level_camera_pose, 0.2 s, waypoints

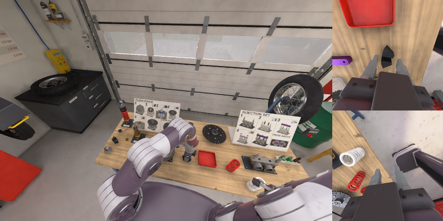R 463 700 79, -1 100 0, -49 0 -87, 40. L 157 826 358, 0 100 -1, -42 -1 -91, 52. Base. Camera 880, 0 69 72, 100 0 0
R616675270499600500451500413040 L539707340500600499458499409052 B500500500

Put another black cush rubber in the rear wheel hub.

L539710339500600500458500409052
